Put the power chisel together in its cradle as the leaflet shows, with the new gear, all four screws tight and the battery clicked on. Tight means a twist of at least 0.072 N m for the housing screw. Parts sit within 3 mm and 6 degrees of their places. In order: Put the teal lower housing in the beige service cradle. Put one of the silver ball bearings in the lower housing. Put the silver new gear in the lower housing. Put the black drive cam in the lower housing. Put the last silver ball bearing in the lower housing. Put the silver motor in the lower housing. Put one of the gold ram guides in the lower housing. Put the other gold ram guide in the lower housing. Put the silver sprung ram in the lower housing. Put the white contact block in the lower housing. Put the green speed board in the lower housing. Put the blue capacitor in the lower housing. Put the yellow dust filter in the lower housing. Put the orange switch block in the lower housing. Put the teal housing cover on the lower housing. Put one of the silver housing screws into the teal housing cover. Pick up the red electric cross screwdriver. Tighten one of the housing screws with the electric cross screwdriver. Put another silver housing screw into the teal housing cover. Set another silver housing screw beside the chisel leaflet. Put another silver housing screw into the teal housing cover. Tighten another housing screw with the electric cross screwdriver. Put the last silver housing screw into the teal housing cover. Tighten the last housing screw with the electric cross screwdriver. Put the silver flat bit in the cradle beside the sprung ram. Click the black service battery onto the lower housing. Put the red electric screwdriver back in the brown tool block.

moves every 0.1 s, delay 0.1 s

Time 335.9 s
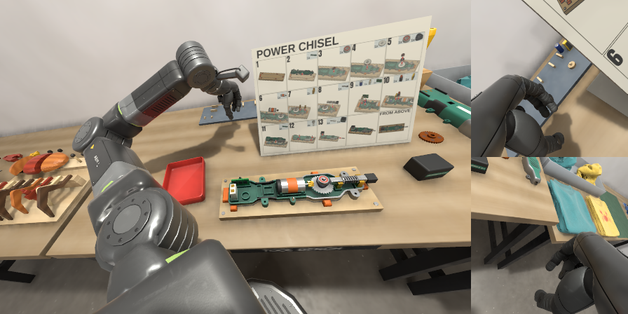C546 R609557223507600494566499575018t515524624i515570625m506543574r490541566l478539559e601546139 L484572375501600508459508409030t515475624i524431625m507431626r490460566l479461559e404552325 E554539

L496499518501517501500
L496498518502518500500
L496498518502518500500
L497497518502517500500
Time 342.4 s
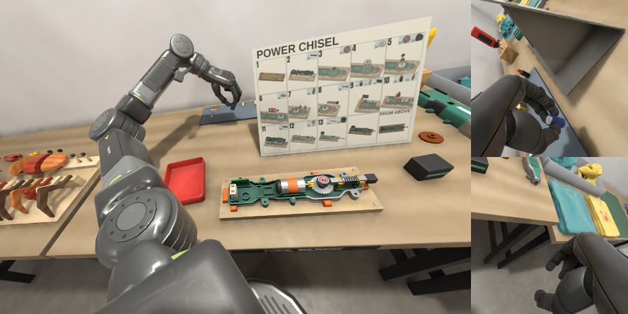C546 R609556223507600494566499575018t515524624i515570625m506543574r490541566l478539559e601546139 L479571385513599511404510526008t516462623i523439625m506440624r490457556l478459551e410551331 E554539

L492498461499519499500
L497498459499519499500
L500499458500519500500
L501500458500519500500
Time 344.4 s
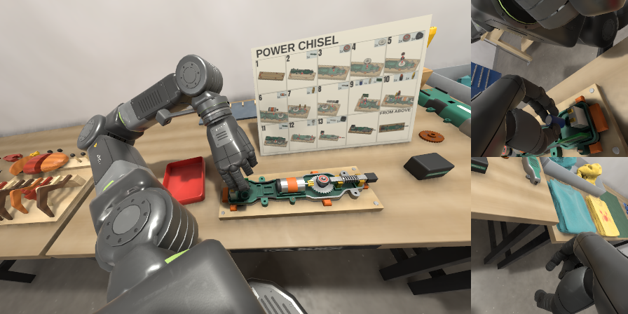C546 R609557223507600494566499575018t515524624i515570625m506543574r490541566l478539559e601546139 L490576300521598500482503598008t516462623i523439625m506440624r490457556l478459551e407552328 E554539

L501512499
hold
hold
hold
L501499500500500503500
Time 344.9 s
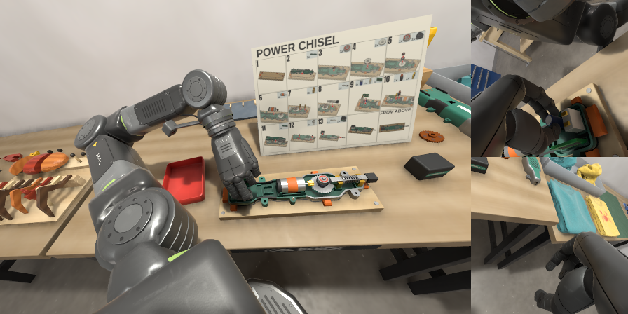C546 R609556223507600494566499575018t515524624i515570625m506543574r490541566l478539559e601546139 L490579300521598500481504598008t516462623i523439625m506440624r490457556l478459551e406552327 E554539

L502499500499500505500
L503500501499500507500
L502500501499500507500
L502500500499500507500
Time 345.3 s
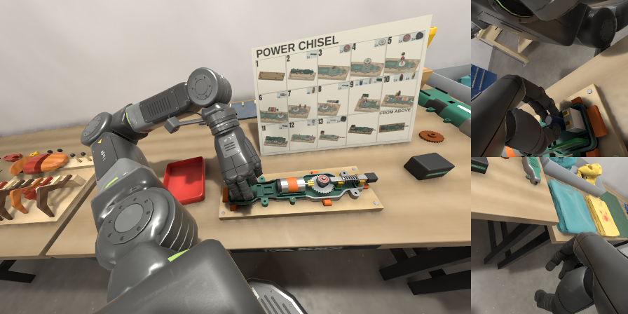C546 R609557223507600494566499575018t515524624i515570625m506543574r490541566l478539559e601546139 L491580301512599499481504598008t516462623i523439625m506440624r490457556l478459551e410552331 E554539

L502500499499500506500
hold
L500500500500500502500
hold
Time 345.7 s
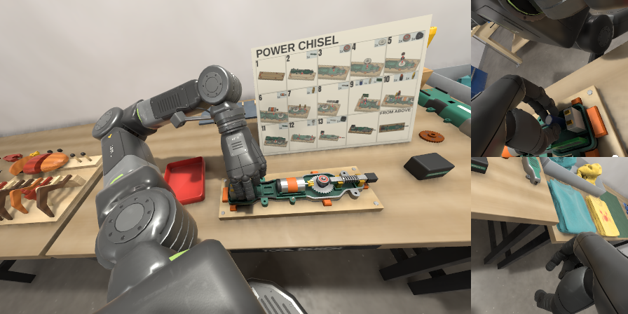C546 R609557223507600494566499575018t515524624i515570625m506543574r490541566l478539559e601546139 L491580300507600498481504598008t516462623i523439625m506440624r490457556l478459551e414551334 E554539

hold
L500500500
L501502500
hold
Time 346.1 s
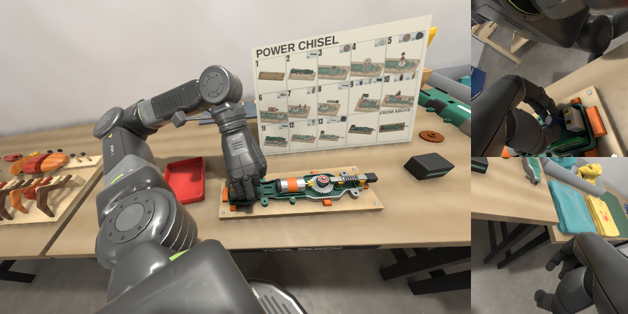C546 R609556223507600494566499575018t515524624i515570625m506543574r490541566l478539559e601546139 L491580301506600498481504598008t516462623i523439625m506440624r490457556l478459551e414551334 E554539

L500501500
hold
hold
L500502501
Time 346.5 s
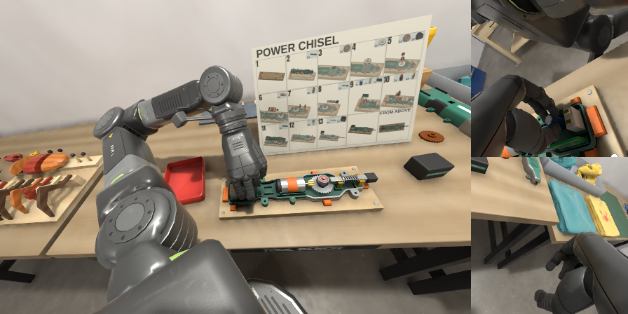C546 R609557223507600494566499575018t515524624i515570625m506543574r490541566l478539559e601546139 L491580301506600497481504598008t516462623i523439625m506440624r490457556l478459551e414551334 E554539

hold
L501503501
L501504501
hold
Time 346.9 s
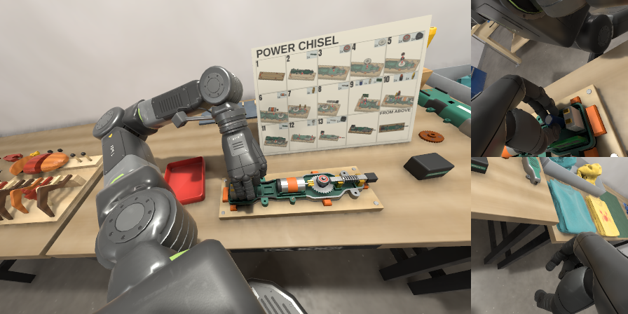C546 R609557223507600495566499575018t515524624i515570625m506543574r490541566l478539559e601546139 L491581301506600497481504598007t516462622i523439625m506441624r490457556l478459551e414552334 E554539

hold
hold
L501501500
L501499500
